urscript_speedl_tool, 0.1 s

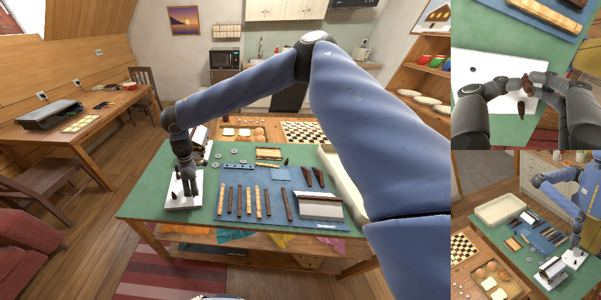R -162 590 411, 3 99 -11, 17 -12 -98, 8, tips 0 -17 159, 15 14 160, -15 13 160. Base. Camera 1478, -1 65 76, 100 2 0

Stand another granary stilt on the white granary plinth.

speedl(in_tool([-0.006, 0.002, 0.053, 0.00, 0.00, 0.00]), a=5)
rq_move(255)
set_thumb([0.000, 0.000, 0.000])
set_index([0.000, 0.000, 0.000])
set_middle([0.000, 0.000, 0.000])
set_base([0.000, 0.000, 0.00])
